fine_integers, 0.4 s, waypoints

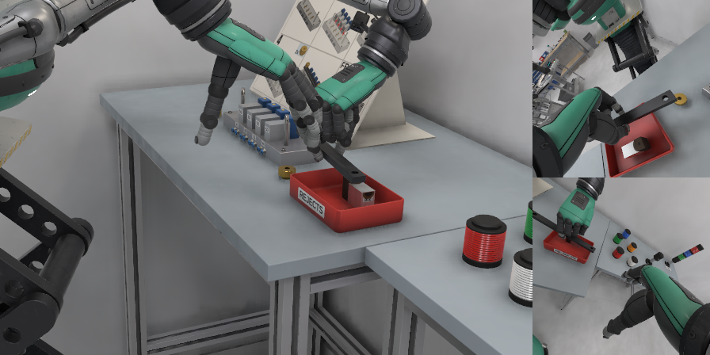R 410 -170 187, 0 0 -100, 99 17 0, 96, tips 15 -12 123, 21 106 124, 4 106 125, -13 107 122, -28 104 102. L 515 66 83, -2 -1 -100, 91 41 -2, 6, tips 15 -32 124, 18 -61 125, 7 -45 62, -10 -43 56, -22 -41 51. Camera 410 -1021 466, 1 93 -36, 100 -1 2
40988,-17039,18679,-20231,-24023,-50,9600,1494,-1203,12307,2111,10565,12424,395,10633,12532,-1254,10668,12163,-2815,10436,10223,51509,6582,8280,-17031,-26244,291,582,1474,-3237,12385,1757,-6127,12499,665,-4511,6219,-1044,-4318,5567,-2188,-4135,5099

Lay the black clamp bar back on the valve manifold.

40982,-17035,18675,-20238,-24022,-44,9600,1492,-1200,12307,2112,10562,12425,393,10631,12533,-1256,10666,12164,-2816,10434,10224,46910,21142,10203,-16872,-26267,387,0,1982,-5337,11591,1942,-4109,11673,665,-4513,6210,-1077,-4366,5540,-2145,-4131,5096
